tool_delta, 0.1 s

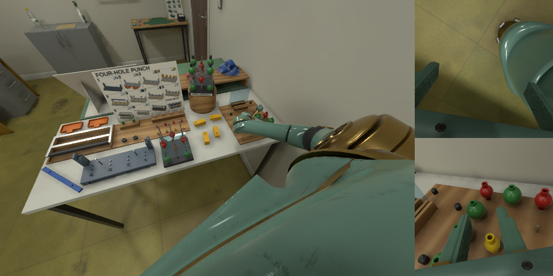R 281 543 587, 61 41 68, 74 0 -67, 33. L -293 669 -246, 0 100 0, 79 0 62, 110. Base. Head -38 51. Camera 1418, 0 78 63, 100 0 0

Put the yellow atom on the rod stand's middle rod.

R482499507 L500500500 E501500
